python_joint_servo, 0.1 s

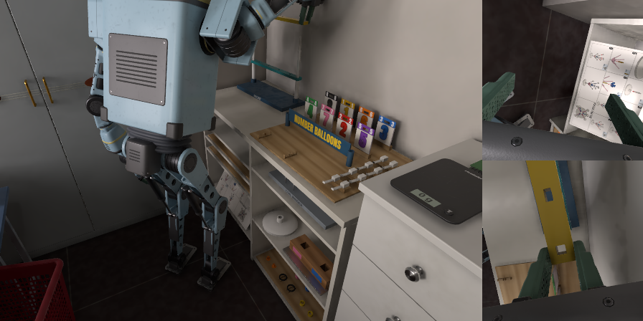R joints -26 141 40 77 -43 74 138, 560 -316 1181, 12 23 -97, 87 -49 -1, 28. L joints 1 26 -47 46 -137 -21 -115, 132 298 441, 55 -22 -80, 66 -48 58, 110. Torso joints 473. Base. Camera -876 -774 1435, 73 40 -55, 47 -88 -3
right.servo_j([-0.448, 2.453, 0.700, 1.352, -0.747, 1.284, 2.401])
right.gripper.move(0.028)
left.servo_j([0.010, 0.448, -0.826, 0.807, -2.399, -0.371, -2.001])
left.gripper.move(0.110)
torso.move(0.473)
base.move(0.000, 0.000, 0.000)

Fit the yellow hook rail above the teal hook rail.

right.servo_j([-0.494, 2.448, 0.756, 1.339, -0.781, 1.285, 2.420])
right.gripper.move(0.000)
left.servo_j([0.009, 0.447, -0.827, 0.805, -2.399, -0.373, -2.001])
